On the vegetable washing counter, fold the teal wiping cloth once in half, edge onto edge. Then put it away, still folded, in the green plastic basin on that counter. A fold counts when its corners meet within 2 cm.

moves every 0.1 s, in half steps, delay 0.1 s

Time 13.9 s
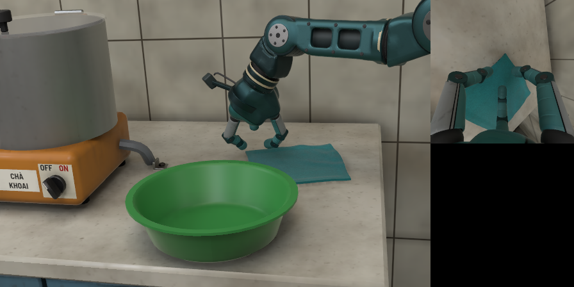C521 R509602527501582557587471540040t500472652i524514652m476514652e577540462

hold
R500516500
R500530500
R500538500499502498500
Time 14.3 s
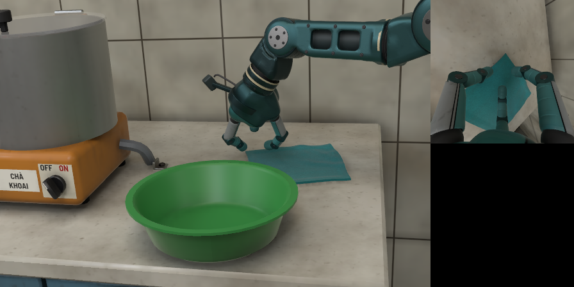C521 R509603527501582557587471540040t500472652i524514652m476514652e577540462

R500534500
R500522500
hold
hold
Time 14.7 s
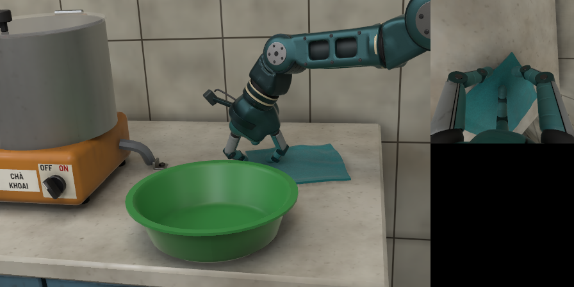C521 R509609527502582557587470539040t500472652i524514652m476514652e575538463

hold
R500502500
R500506500
R500508500
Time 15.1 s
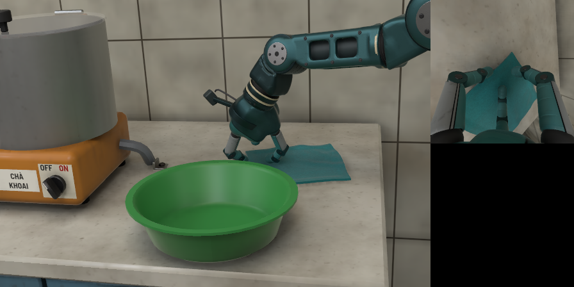C521 R510609527502582557587470539040t500472652i524514652m476514652e575538464

R500510500
R500510500
R502512499
R502512499500500500500
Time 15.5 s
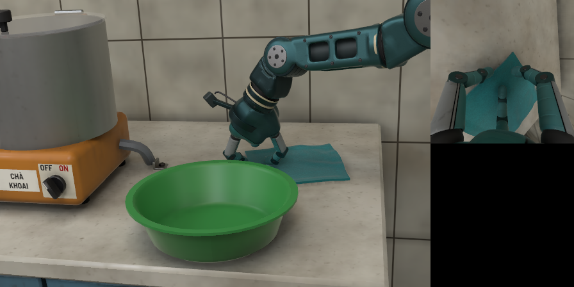C521 R509610527502582558587471539038t500473652i524514652m476514652e575538464

Rt500498501
Rm498501501
Rt500497502m497501502
hold
Rt500503501i496498500m502499501
R504514498t500504500m503498500
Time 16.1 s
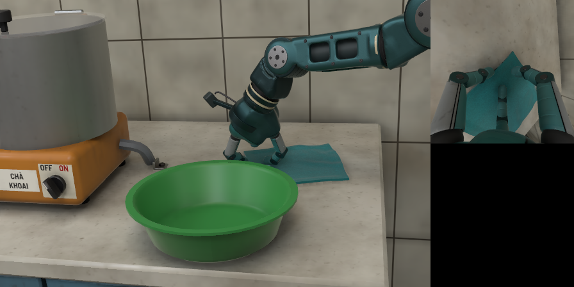C521 R509610527501582558587471539037t500474652i524514652m477513652e575538464

R503514497t500505500i496498500m503498500
R504512494t500504500i496498500m503498501
R504512494t500503501i496498500m502499501
R504512494t500503501i496498500m502499501
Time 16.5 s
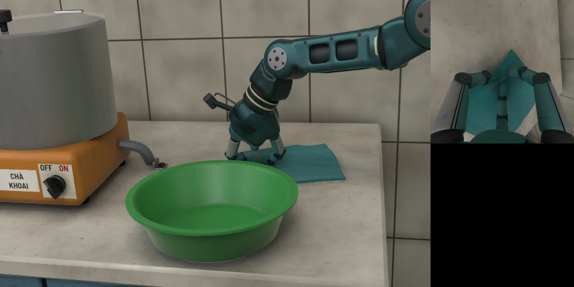C521 R509611526501582558587471539024t500481652i519511652m483510651e575538464

R504512494t500503501i496498500m502499501
R504512494t500503501i496498500m502499501
R504512494t500503501i496498500m502499501
Rt500503501i496498500m502499501
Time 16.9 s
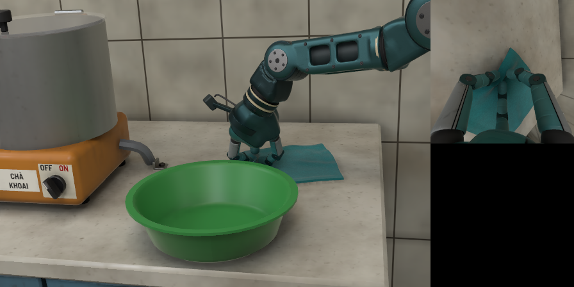C521 R509611525501581558587471539013t500487652i515509652m488507651e575538463

Rt500504500i496498500m502499501
Rt500505500i496497500m503499501
Rt500503500i495497500m503498501
Rt500500499i495497499m504498500
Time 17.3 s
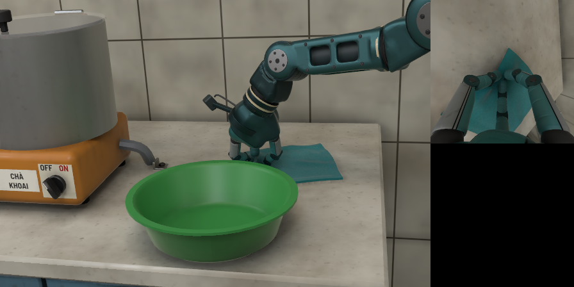C521 R509611525501581558587471539008t500489653i511507653m489506653e575538463

Rt500500499i494496499m500500499
Ri494497499
Ri495497500
Ri494497500
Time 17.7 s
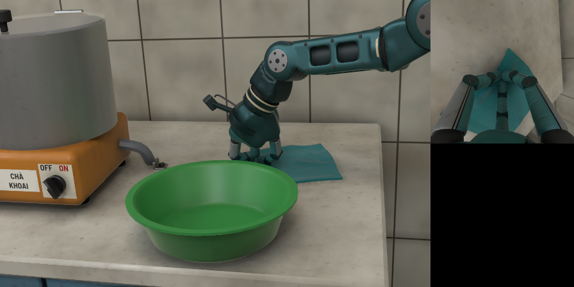C521 R509611525501581558587471539004t500489653i506504653m489506652e575538463

Ri496497499
Rt500512494i485491489m513492493
R505510497498500501500t500521488i473485477m525486483
R508502498498500510500t500527482i467481468m532482474
R511494499497500521500i468482469
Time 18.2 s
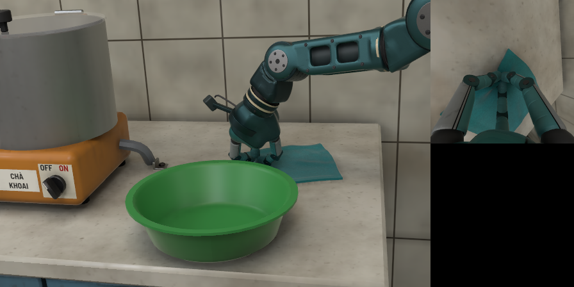C521 R509612525500582558588472539000t500491652i503502653m490506651e577540462

R515484500496500530500
R518476501496500535500
R522474501497500537500
R523476502498502538500
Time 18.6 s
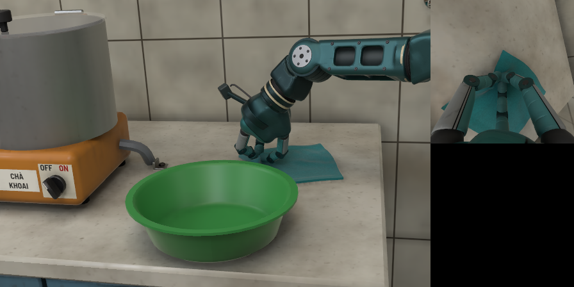C521 R511609525485582556591489540000t500491651i502501652m491505651e586545459

R525480502500502538500
R529482502500500538500m530483475
R534486502500500538500
R538488502498500538500
